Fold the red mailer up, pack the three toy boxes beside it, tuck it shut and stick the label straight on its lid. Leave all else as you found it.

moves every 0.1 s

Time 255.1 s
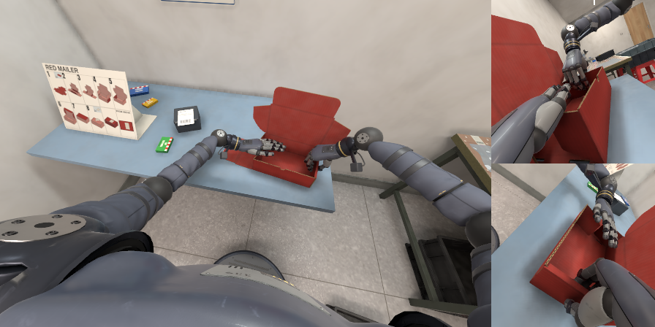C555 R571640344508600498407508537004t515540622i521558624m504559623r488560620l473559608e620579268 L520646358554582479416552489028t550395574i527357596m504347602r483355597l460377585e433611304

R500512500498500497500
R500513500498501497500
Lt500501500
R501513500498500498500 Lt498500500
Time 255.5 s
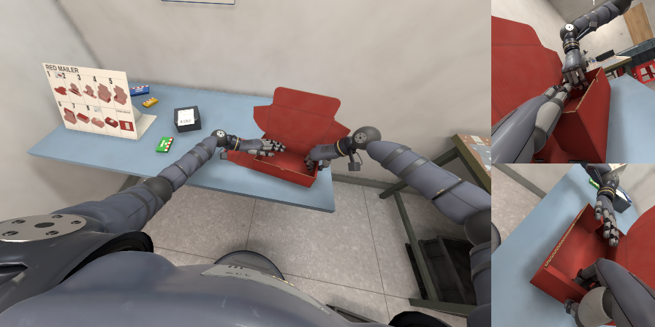C555 R572640344510599497408511538004t515540622i521558624m504559623r488560620l473559608e620578269 L521646358554582480416553489028t552395575i527357596m504347602r483355597l460377585e433611304

Lt500501500
Lt501500500
R501513500 Lt501500500
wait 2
Lt501500500
hold
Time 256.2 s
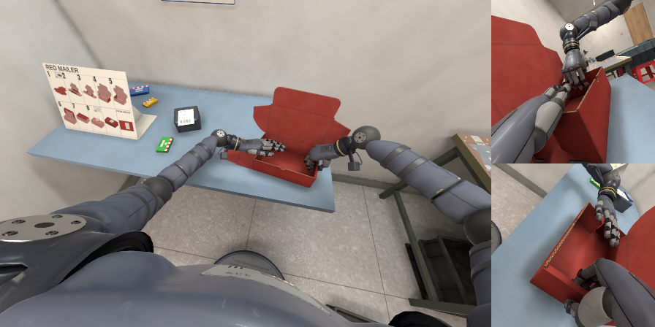C555 R571640344511599497408512537004t515540622i521558624m504559623r488560620l473559608e620578269 L521646358554582479416553489028t551395574i527357596m504347602r483355597l460377585e433611304

R501514500498500498500 Lt501501500
R501515500497500497500 Lt502501500
R501516501497500496500
R501516501497500496500 Lt501500500
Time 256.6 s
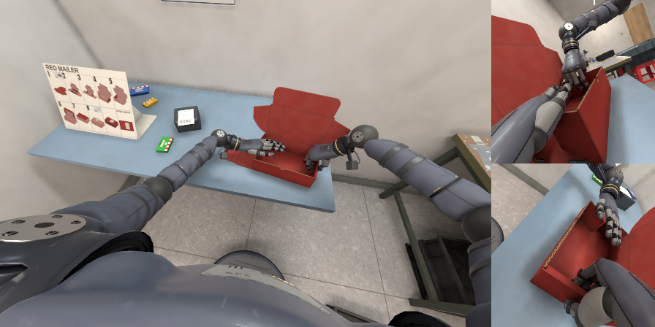C555 R571641345514599495408515537004t515539622i521558624m504559623r488559620l473559608e619578270 L521646359554582479416553489028t552395574i527357596m504347602r483355597l460377585e433611304

R502517501497500496500
R502518501497500496500 Lt501500500
R502518500497500495500 Lt502501500
R502518500497500496500 Lt503501500
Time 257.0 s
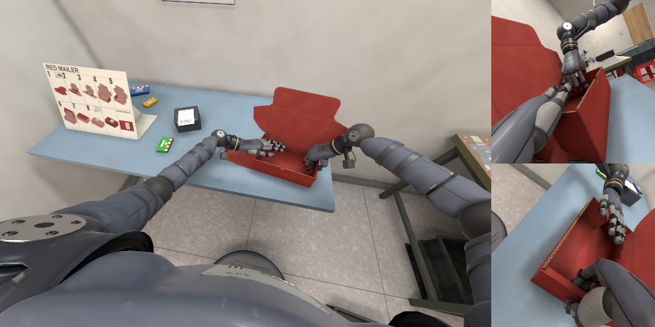C555 R572641345519598493409520537004t516539622i521557623m504558623r488559620l473559608e618577272 L521646358554582479416553489028t552395574i527357596m504347602r483355597l460377585e433611304

R503518500497500497500 Lt502502500
R503517500
Lt502501500
Lt501500500
hold
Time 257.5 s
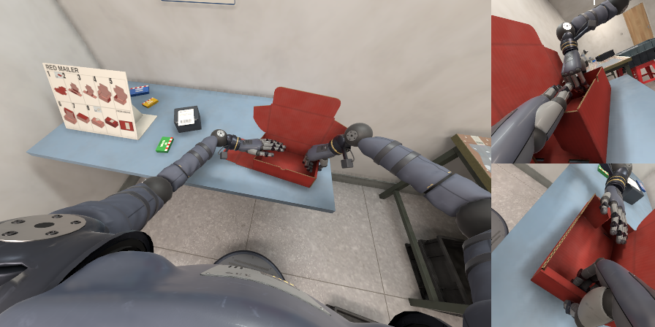C555 R572642345520598493409521537004t516539622i521557623m504558623r488559620l473559608e618577273 L521646358554582479416553489029t554396574i527357596m504347602r483355597l460377585e433611304

Lt499499500
Lt497499499
Lt497499499
Lt498500499
R503513499499500501500 L501505502t498499500
R502510499500500502500
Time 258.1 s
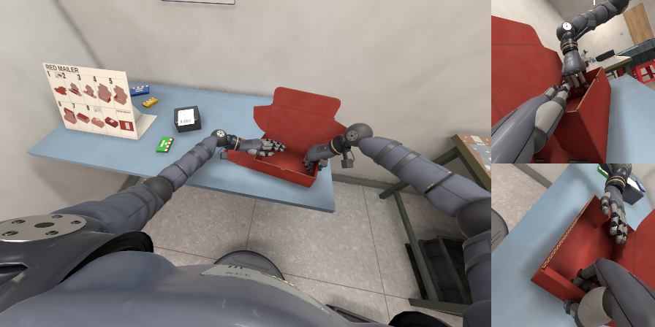C555 R572642345519598493409521537004t516539622i521557623m504558623r488559620l473559608e618577272 L521646358554582479416553489028t550394573i527357596m504347602r483355597l460377585e433611304

R501508499500500503500 L501504501t500500501
R501506499500500503500
R500504499500500503500 L500503501
R499502500501500503500
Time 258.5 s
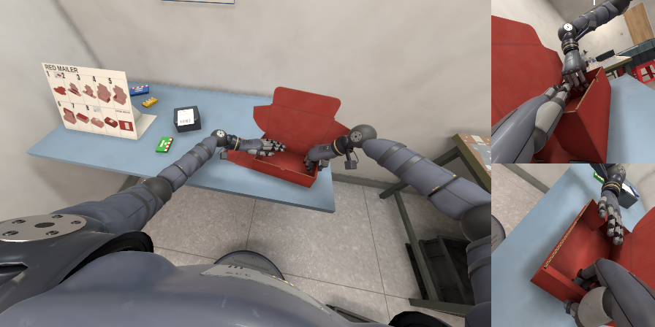C555 R571641344515599494408516537004t515539622i521558624m504559623r488559620l473559608e619578270 L520646358554582479416553489028t550394574i527357596m504347602r483355597l460377585e432611303

R499501500 Lt499500500
hold
R498502499500499500500 L499502497500499500500
R498502498500497500500 L498502492500497500500
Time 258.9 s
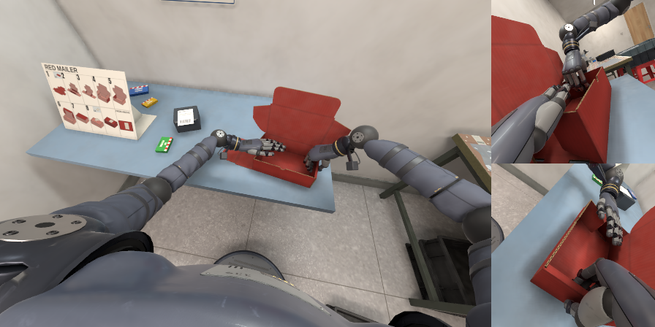C555 R571641343513599495408514537004t515540622i521558624m504559624r488560620l473559608e619578269 L520646357554582480416553488028t549394574i527357596m504347602r483355597l460377585e431611302

R498502496499495500500 L497502487500495500500
R498502494499494500500i499484493m501493497l500500501 L496502484500494499500
R499502494500493500500 L495503480500493499500
R499501494500492500500 L496503478500492500500
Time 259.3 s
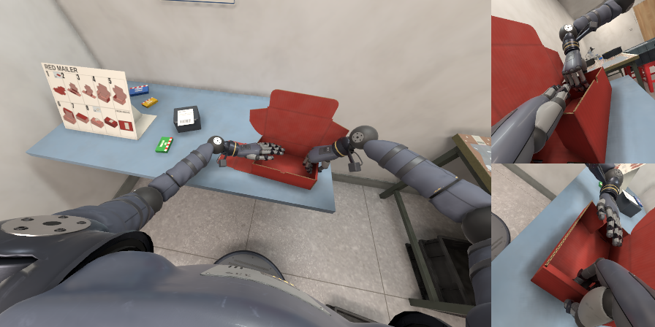C555 R570641342513599496405514529004t515540622i520558624m504559624r488560620l473559609e619578269 L519646351556582484417553481027t549394574i527357596m504347602r483355597l460377585e424614295

R499502493500491500500 L496504477500491500500
R498502493500491499500 L496504477500491500500
R498502494499491499500 L496503477500491500500
R498502494499491500500 L497503477500492499500e480503478
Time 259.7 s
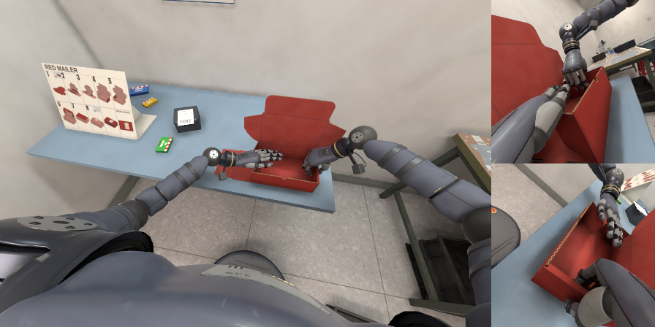C555 R570641339514599498402514516004t515540622i520559624m505559624r488560620l473559609e619578269 L517646342556582491420552471027t549394574i527357596m504347602r483355597l460377585e416617285

R497502494500492500500 L498503477500492499500
R497502494500492500500 L497503477501491500500t500500501
R497502494500491499500 L498503476501491500500
R497502494500491499500 L499503476500492499500
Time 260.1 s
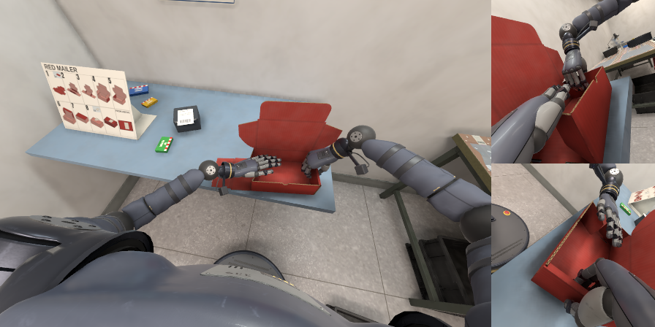C555 R568641337514599500401514504004t515540622i520558624m505559624r488559620l473559609e619578269 L516646333557582499424552461027t549394575i527357596m504347602r483355597l460377585e408617277

R497502494499492500500 L499503478500493499500t501501500
R497502495499493500500 L499503481501493500500t503501500
R498502496500495499500 L500503484501494500500
R499502496500496499500 L500503488500496500500t501500500
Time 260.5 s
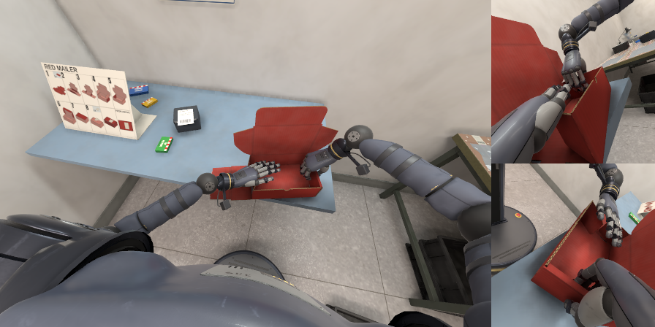C555 R567641335514599501401514494004t515540622i520558624m505559624r488559620l473559609e618578270 L516646326557582504429553454028t551395575i527357596m504347602r483355597l460377585e407618267

L499503493t501500500
hold
Lt502501500
Lt503502500
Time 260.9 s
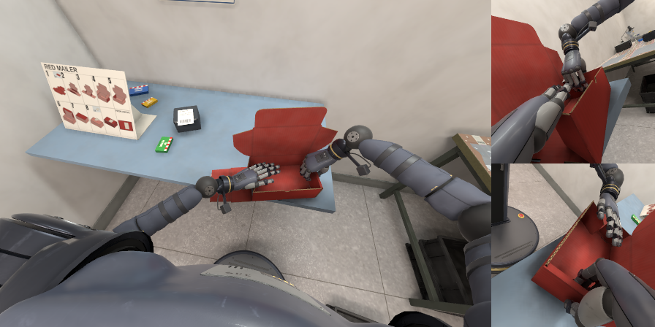C555 R567641334514599501401514492004t515540622i520558624m505559624r488559620l473559609e618578270 L515646324557582505429552452028t551395575i527357596m504347602r483355597l460377585e406619265

R500500500500500500500 Lt503502500
Lt501500500
Lt501500500
hold
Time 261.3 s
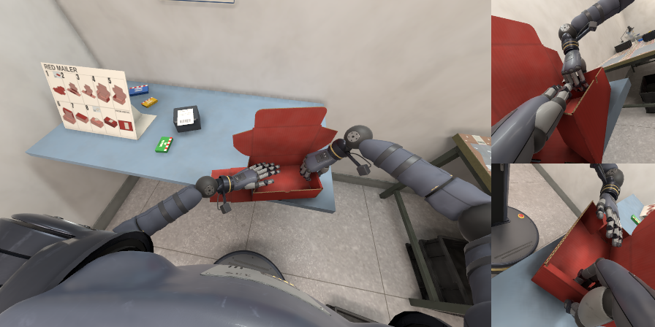C555 R567641334514599501401514492004t515540622i520558624m505559624r488559620l473559609e618578270 L515645324557582505429552452029t553395574i527357596m504347602r483355597l460377585e406619265

Rt504524488i500486494m500494497r500499500l500499500 Lt498499500
Rt501510496i500494498m500497499 L498497500t498499499
Rt500499500i500501500m500501500r500501500l500501500 L494490500501499499500
Rt500498500i500502500m500502500r500502500l500503500 L489486499502498499500t500500499
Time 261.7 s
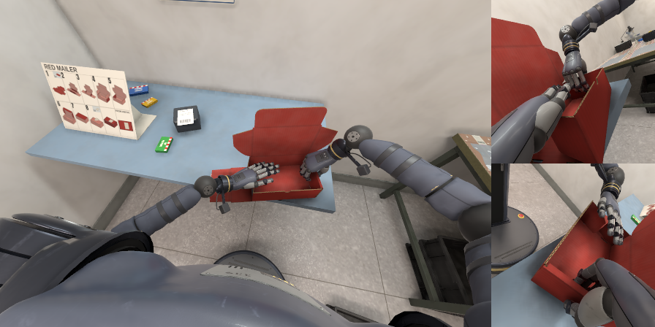C555 R567641334514599501401514492006t516538622i520559624m504559624r488559620l473558609e618578270 L514644324557582505430553452028t551394574i527357596m504347602r483355597l460377585e405618264

Rt500498500i500503500m500503500r500504500l500504500 L484487496504498499500t504501501
Rt500497500i500504500m500504500r500505500l500505500 L480494488507496498500
Rt500486501i500512501m500511501r500511501l499512500 L477500480510494496500t503501501
R499501500t500477502i500521501m500516502r500519501l500517501 L475503471512493496500
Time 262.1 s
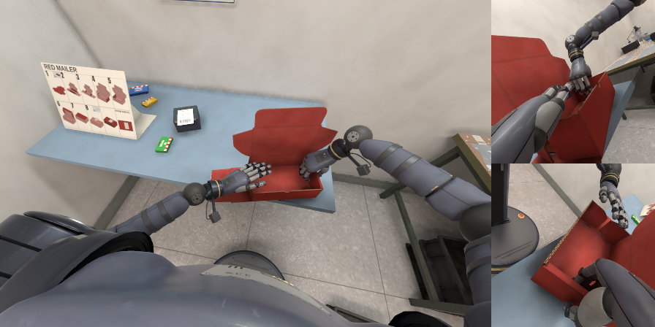C555 R567641334514599501401514492017t516533623i520565624m504565624r488566620l473565609e618578270 L506640319559579516434559454029t555396574i527357596m504347602r483355597l460377585e397614256

R499503500500501499500t500472502i500526501m500523502r500525501l499523500 L473503467513493496500
R499504500t500471501i501527500m500526501r500521501l500525497 L473503467513493496500t501501500
R498504500t500476500i501524499m500528500r500526500l500524493 L472503471512492496500
R498504500500501500500t500481498m500520499 L473504476510493496500t501500500
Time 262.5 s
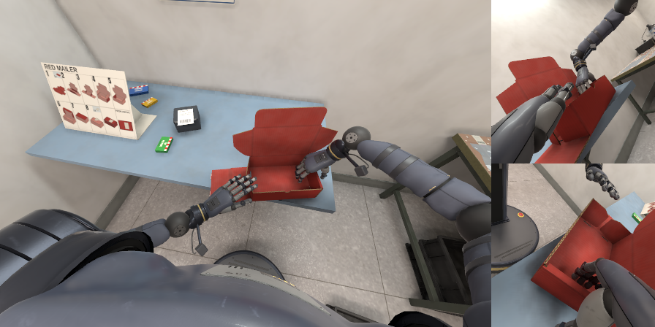C555 R566642334515599501401515493083t515499625i521599625m504596626r488594622l472596607e618579270 L495641307561570537443571459030t556396574i527357596m504347602r483355597l460377585e384602244

R498503499t500489498i500507499l500508496 L473504482508494496500
R498502499500501499500l499504498 L473507487506495496500t499499500
R498502500r500501500 L473511489505495495500
R499502500 L472515490504495495500t499500500
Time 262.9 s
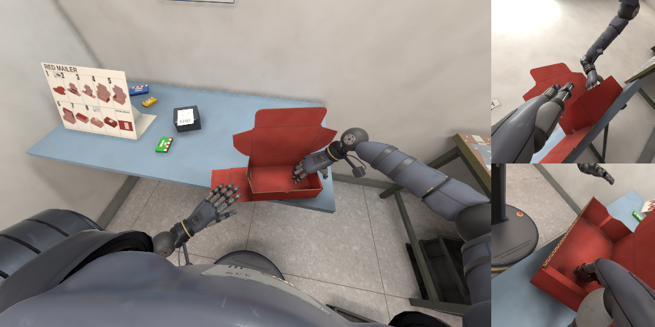C555 R565643334515599501401515494096t515488623i521606624m505605625r488606621l472604603e617579270 L483643301562562549451579462029t556396574i527357596m504347602r483355597l460377585e378593244

Rm499501500 L472517490504495496500t501501500
Rm499502500 L472519492504495496500t501500500e498497499
R500502500 L471521493504495496500
L470523496504495495500t499500500
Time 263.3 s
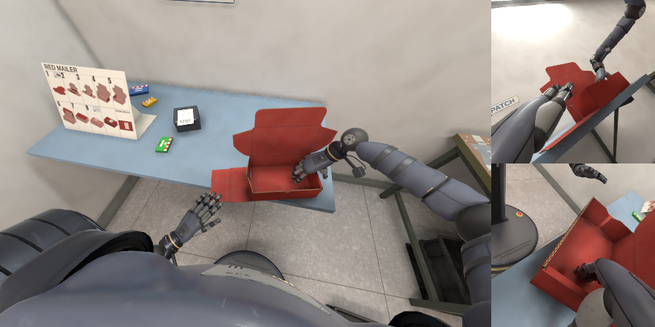C555 R565643334515599501401515494096t515488623i521606624m504605625r488607621l472604602e617579270 L470651297562554557460584464030t557396574i527357596m504347602r483355597l460377585e376591243

Rm499503500 L470525496504495495500
L471526499504495496500
L472526502503495497500
L477522504502496497500
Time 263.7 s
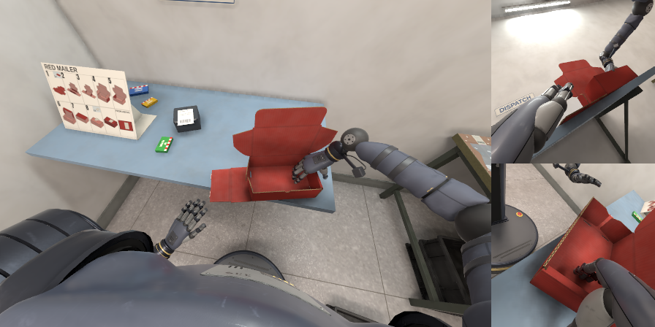C555 R565643334515599501401515494096t515488623i521606624m504605625r488607621l472604602e617579270 L458661297561546565468589466030t555396574i527357596m504347602r483355597l460377585e380596241

Rm499504501 L483517504502497498500
L490510503501498499500
Rm499504500 L496504502
hold
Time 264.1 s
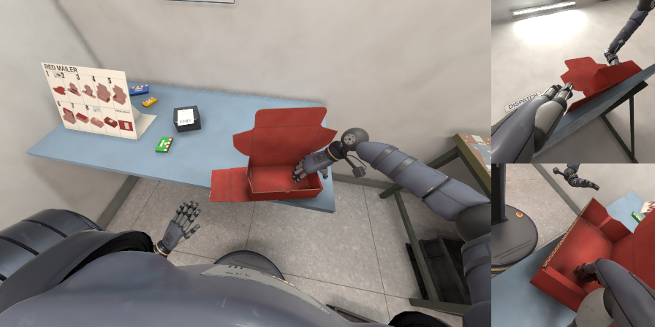C555 R565643334515599501401515494096t515488623i521606624m504605626r488607621l472604602e618579270 L453666298560544567471590467030t555396574i527357596m504347602r483355597l460377585e382599241

Rm499505499
hold
Lt507504502i499503504m500501501
Lt522527517i497513514m500510509r501504504l501501501
Lt518556535i496522520m500527518r502514513l503504505
Rm499504499 Lt489583546i495528521m500535520r504525519l506508509
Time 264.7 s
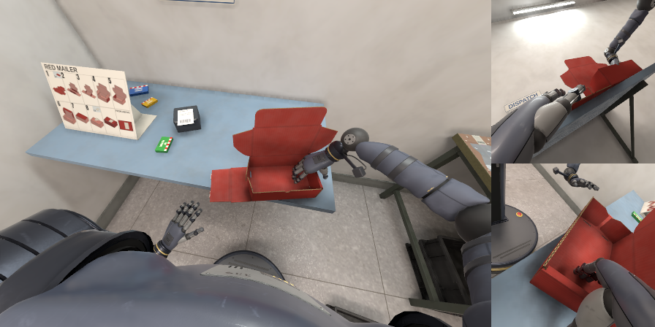C555 R565643334515599501401515494096t515488623i521606624m504606626r488607621l472604602e618579270 L453666298560544567471590467041t574419590i524368609m504357612r483360602l461378587e382599241

Lt443592534m499531513r504530518l509515514
Lt447563517i498517508m499520506l508511510
Lt460535501m500512502r501514506
Lt486513497l503505504
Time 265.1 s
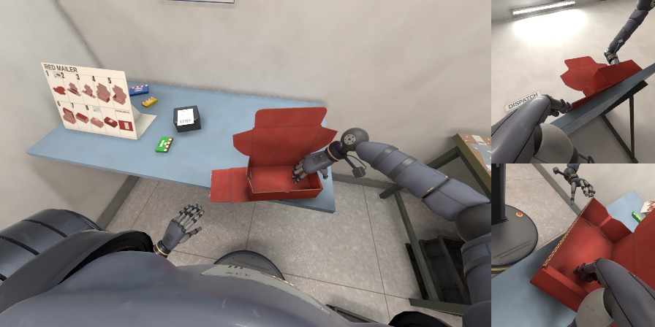C555 R565643334515599501401515494096t515488623i521606624m504607625r488607621l472604602e618579270 L453666298560544567471590467096t523507625i521395624m504390625r487389620l470392599e382599241

Lt492499499i500503501m500506500r500506501l502505504
R499503500 L502503503t497487500i500508500m500512500r500512500l502511506
R499504500m499503500 L505506506i500509500m500512500r500512500l501510505
R500505500 L509508510t499488500i500509499m500512500r500512500l500510505
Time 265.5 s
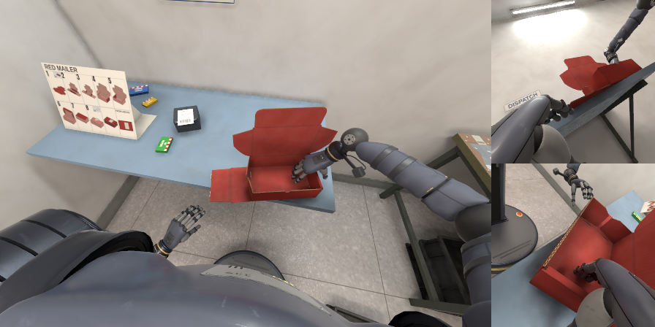C555 R565643334515599501401515494096t515488623i521606624m504607625r488607621l472604602e617579270 L454667299560544567471590467080t515499624i521405626m504402625r487402621l473404607e383600241

R500505500 L511509513i500508499m500511500r500511500l500505502
R500506500 L512508514t500491500i500502500m500502500r500507500
R500507500 L514506515t500498500i500502500m500501500r500501500
L514504516t501494500i500504500m500502500r500502500l500502501
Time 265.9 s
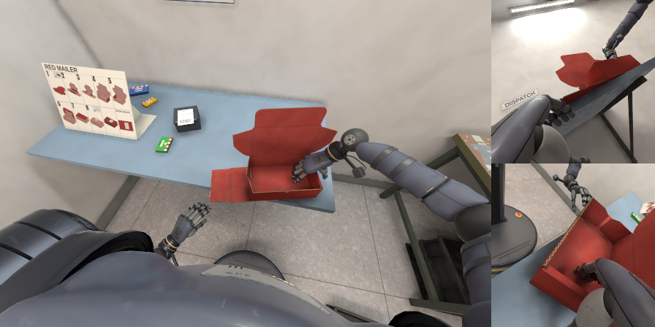C555 R565643334514599501401514494096t515488623i521606624m504606625r488607621l472604602e617579270 L459670305560544567471590467066t515491624i521411625m504409625r487411622l473409609e387605243

L514502517t501485499i500510500m500506500
L514499517t500501500i500501500m500501500
L513497516t500506500i500498500m500501500
Rm499504501 L510496513l500499500
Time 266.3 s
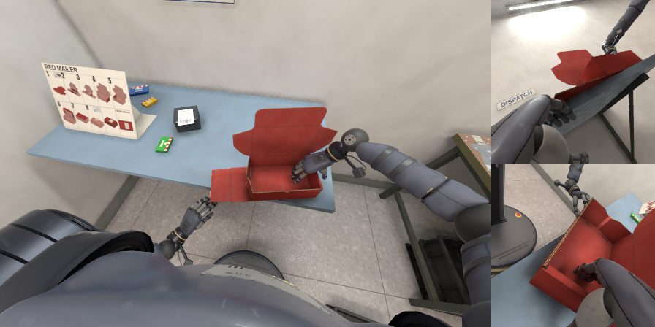C555 R565643334513599501401513494096t515488623i521606624m504606625r488607621l472604602e617580270 L465670312560544567471590467059t515488624i521415625m504412625r487413622l473412609e390608246

L507496509t500505500m500501500
L504497505
Rm499505500
L500499501
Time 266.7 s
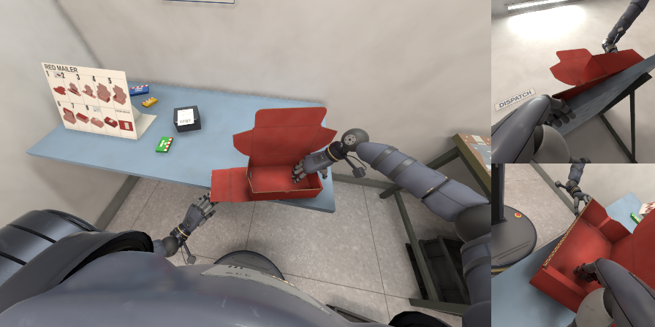C555 R565643334513599501401513494096t515488623i521606624m504606626r488607621l472604602e618580270 L467669314560544567471590467064t515492624i521414625m504413625r487413622l472411609e391609247

Ll500501500
hold
L499497501
L497493501499500501500
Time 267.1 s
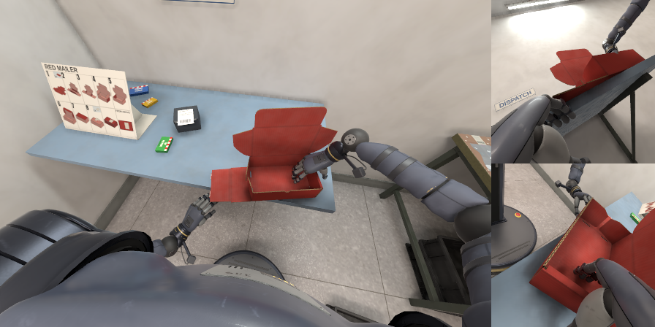C555 R565643334513599501401513494096t515488623i521606624m504606625r488607621l472604602e617580270 L467668314560544567471590467064t515493624i521414625m504413625r487413622l472412609e390608247

Rm499506500 L496488501499501501500
L495483500498502502500e484483504
L494480501497502502500
L495479501497501502500
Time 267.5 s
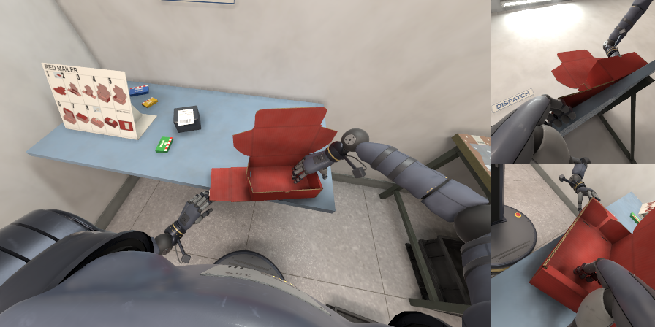C555 R565643334513599501401513494096t515488623i521606624m504606626r488607621l472604602e617580270 L464661314560548564468588465064t515493624i521414625m504414625r487413622l472412609e384601248

L497478501497502503500
L499477502498503503500
L500477503497503503500
Rm498506499 L502477503497503503500
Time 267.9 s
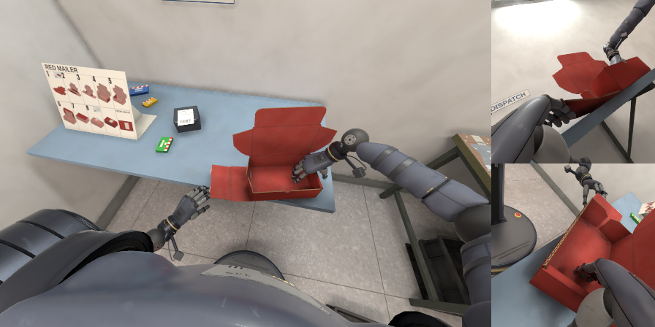C555 R565643334513599501401513494096t515488623i521606624m504606626r488607621l472604602e618580270 L464652314560553560463585463064t515493624i521414625m504414625r487413622l472412609e377592249

L504477503497504503500
L505477504497505503500i501500500
L506479505497506503500
R500507500 L507482506497506503500
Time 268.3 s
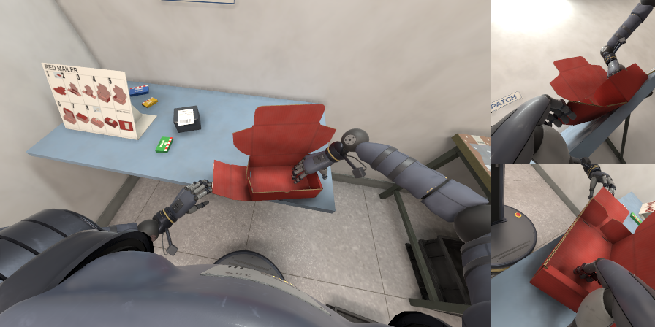C555 R565644334513599501401513494096t515488623i521606624m504607625r488607621l472604602e617580270 L466643315561558553456581462063t515493624i521415625m504414625r487413622l472412609e372583253

L506485506498505502500i500499500
L504489505498504502500
Rm499505500 L503494503499503501500i500498500
hold
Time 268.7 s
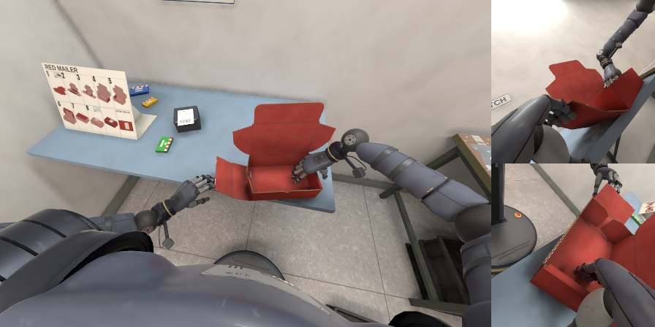C555 R565644334513599501401513494096t515488623i521606624m504607625r488607621l472604602e617580270 L468638317563561548451579463063t515493624i521415625m504414625r487413622l472412609e370579258

hold
hold
Rm499504500 L502497502500502501500
L504494504499504501500
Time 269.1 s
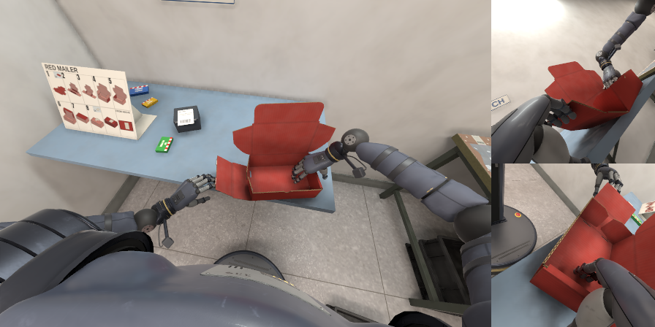C555 R565644335513599501401513494096t515488623i521606624m504607625r488607621l472604602e618580270 L468637317563562547450579464064t515493624i521414626m504414625r487413622l472412609e370578258

L506490507498506502500i499498500
Rm499504501 L508488508498508502500
L510486509499509502500
L510485510499510502500
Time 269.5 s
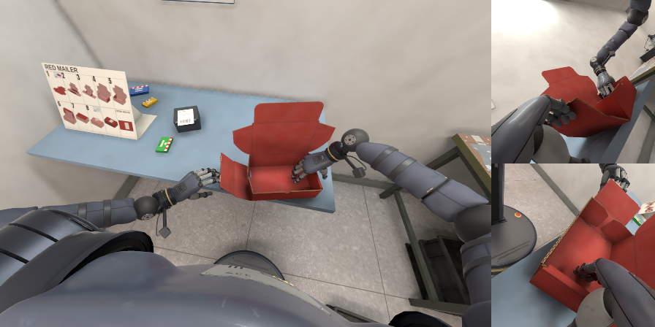C555 R565643335513599501401513494096t515488623i521606624m504606625r488607621l472604602e618580270 L472632320567564538444577469064t515493624i520413626m504414625r487413622l472412609e370574264

L511486510498510503500
L512487510498510503500
L513487510499510503500i501500499
L513488511499510503500
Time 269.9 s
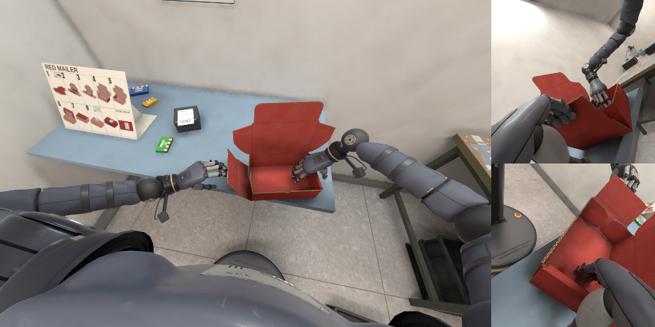C555 R565643335513599501401513494096t515488623i521606624m504606626r488607621l472604602e618580270 L477626323568568526436573476064t515493624i521413625m504414625r487413622l472412609e370571272

L514490510499510502500
Rm499504500 L515491510499509502500
L516492510499509502500i500500501
L517492510499509501500
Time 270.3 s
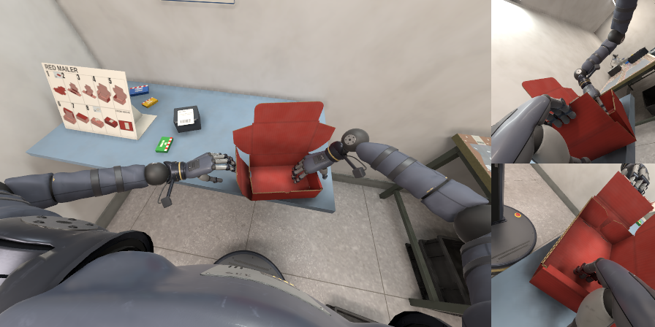C555 R565643335513599501401513494096t515488623i521606624m504606626r488607621l472604602e618580270 L484622327569570516431571485064t515493624i521414625m504414625r487413622l472412609e373572279

Rm499504499 L518493509499509500500
L518495508499508500500
L519497507500506500500
L520498506500505499500
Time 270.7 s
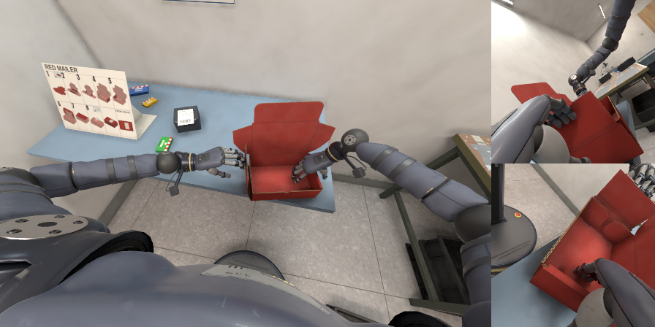C555 R565644334513599501401513494096t515488623i521606624m504607625r488607621l472604602e618580270 L491620329571570508430571492063t515493624i521415626m504414625r487413622l472412609e377575287

L519498505500505498500
Rm499504501 L519499504500505498500
L518503503500503495500i499498500
L518506502500500493500
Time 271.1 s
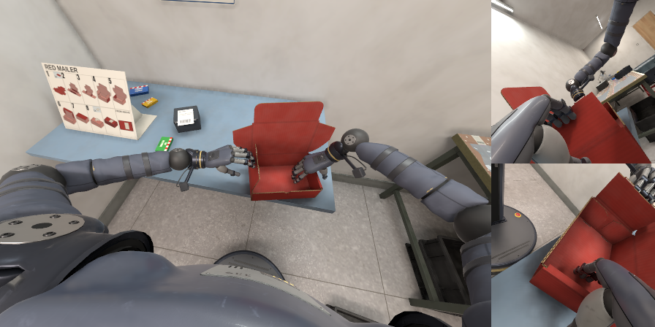C555 R565644334513599501401513494096t515488623i521606624m504607625r488607621l472604602e617580270 L499620330575566504434575496064t515493624i521414626m504414625r487413622l472412609e383580293

L518509501500499493500
L519509502
Rm499504500 L516508502500500501500i500498499
L512506502500500506500
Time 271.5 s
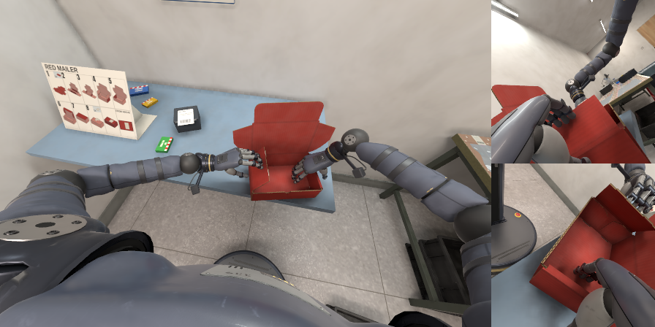C555 R565644335513599501401513494096t515488623i521606624m504606625r488607621l472604602e618580270 L506623331577564505436577496064t515493624i520413625m504414625r487413622l472412609e388587294

L508505501500500509500
L505503501499500510500i501500500
L503502501499500508500i501501501
L502501501500500506500
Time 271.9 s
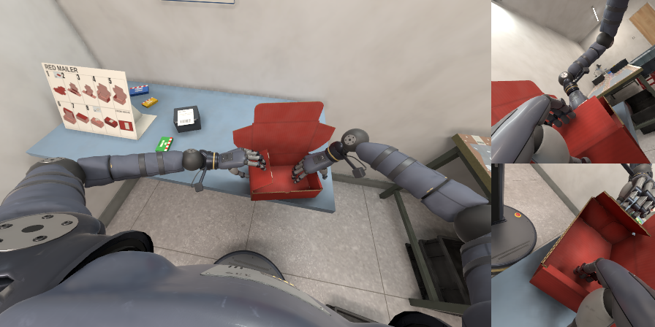C555 R565644335513599501401513494096t515488623i521606624m504607625r488607621l472604602e618580270 L508624331569573504428569496064t515493624i521413625m504414625r487413622l472412609e389582300

L501501501500500504500m500499501
hold
hold
hold
L501502501500500502500m500499500
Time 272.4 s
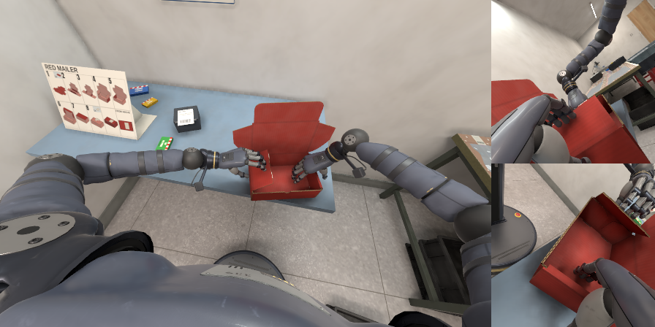C555 R565644335513599501401513494096t515488623i521606624m504607625r488607621l472604602e618580270 L508624331567574504426567496064t515493624i521414626m504414625r487413622l472412609e389580301

L502502501500500504500
L503503501499500505500
L503505501499500507500
L504505501499500508500
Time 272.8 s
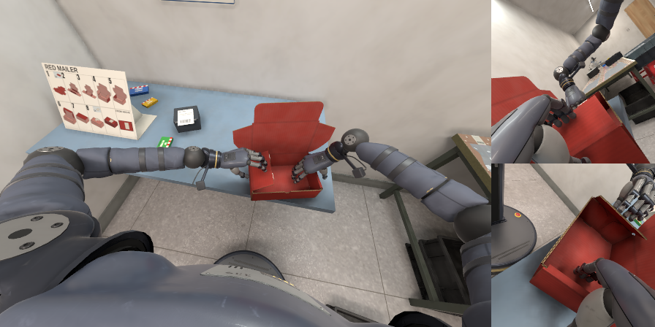C555 R565644335513599501401513494096t515488623i521606624m504607625r488607621l472604602e618580270 L508626331562579504421562495064t515493624i521414626m504413625r487413622l472412609e390576305

L504505501499500509500
L504505501499500509500
L503504501500500509500
L503505501500501509500m500501500
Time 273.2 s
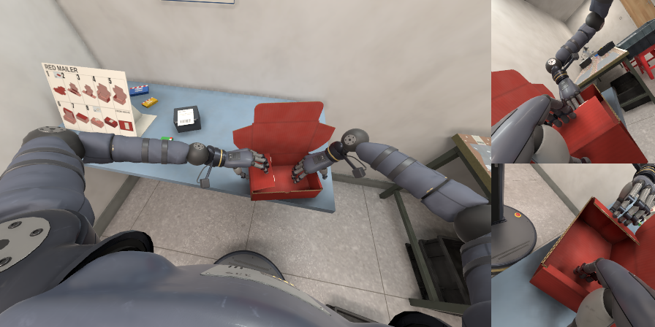C555 R565644335513599501401513494096t515488623i521606624m504607625r488607621l472604602e618580270 L509628331551586503414551495064t515493624i521414626m504413625r487413622l472412609e394567312

Rm499503501 L502506502499501509500
L501507502499500507500
L501508501500499505500
L500508501500500503500
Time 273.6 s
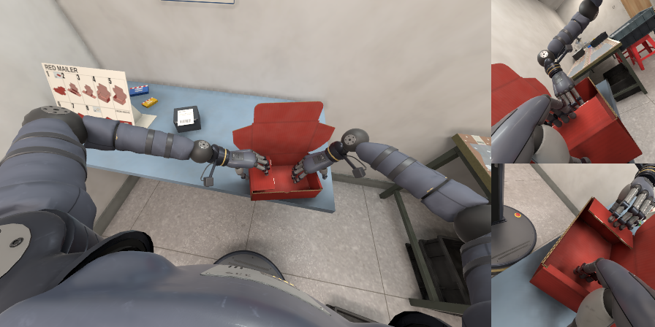C555 R565643335513599501401513494096t515488623i521606624m504607626r488607621l472604602e617580270 L509630331543590503410543495065t515493624i521414626m504412625r487413622l472412609e399560318

L500506501500500502500m500502501
L500504501
Rm500503500 Lm500503500
L500502501499500501500
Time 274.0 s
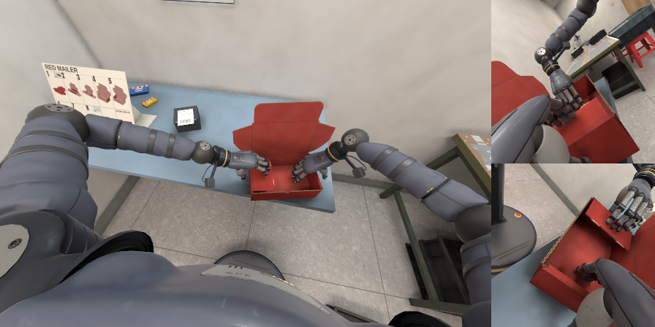C555 R565643335513599501401513494096t515488623i521606624m504606626r488607621l472604602e617580270 L510632331541591503409541495064t515493624i521413626m504413626r487413622l472412609e400560318

hold
hold
Rm499503500 L500502501500500504500t500495500i500503500m500501500r500504500l500504500
L501504501500500509500i500504500r500505500l500505500
